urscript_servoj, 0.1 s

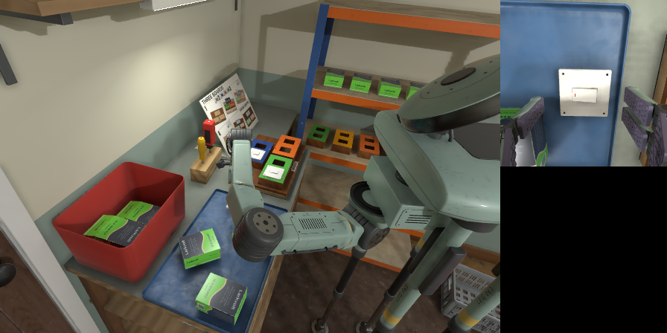R joints -29 105 79 115 72 93 -69, 594 -217 73, 0 0 -100, -31 -95 0, 94. Torso joints 619. Base. Camera 588 548 788, -3 -80 -60, -100 -1 6
servoj([-0.5131, 1.8376, 1.3839, 2.0032, 1.2494, 1.6235, -1.2059])
rq_move(55)
set_torso([0.619])
set_base([0.000, 0.000, 0.0000])

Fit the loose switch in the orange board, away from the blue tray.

servoj([-0.5130, 1.8134, 1.4213, 2.0270, 1.2862, 1.5953, -1.2012])
